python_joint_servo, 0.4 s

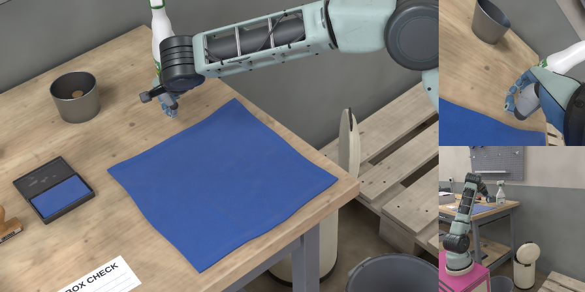R joints -12 30 30 82 -51 55 71, 923 269 931, -1 0 -100, 98 -19 -1, 1, tips 14 29 90, 15 47 92, 6 38 55, -8 35 49, -18 35 44. Camera -64 780 1852, 62 -39 -68, -61 -79 -10
arm.servo_j([-0.213, 0.521, 0.522, 1.424, -0.897, 0.965, 1.240])
arm.gripper.move(0.001)
arm.move_thumb(0.014, 0.029, 0.090)
arm.move_index(0.015, 0.047, 0.092)
arm.move_middle(0.006, 0.038, 0.055)
arm.move_ring(-0.008, 0.035, 0.049)
arm.move_little(-0.018, 0.035, 0.044)

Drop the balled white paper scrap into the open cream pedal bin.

arm.servo_j([-0.205, 0.494, 0.528, 1.429, -0.877, 0.979, 1.222])
arm.gripper.move(0.000)
arm.move_thumb(0.015, 0.033, 0.088)
arm.move_index(0.017, 0.043, 0.090)
arm.move_middle(0.005, 0.038, 0.055)
arm.move_ring(-0.008, 0.036, 0.048)
arm.move_little(-0.018, 0.034, 0.044)
